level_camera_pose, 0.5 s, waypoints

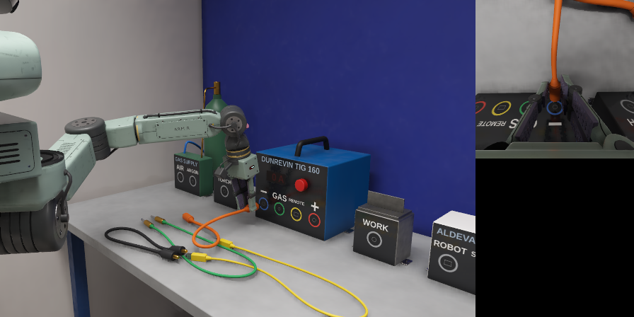R 29 384 1119, 17 97 16, -68 -1 73, 21. Base. Camera 450, 0 22 98, 100 0 0
R507596530517597516432499573021 B500500500

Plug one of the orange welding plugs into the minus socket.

R509596532516597516432499574000
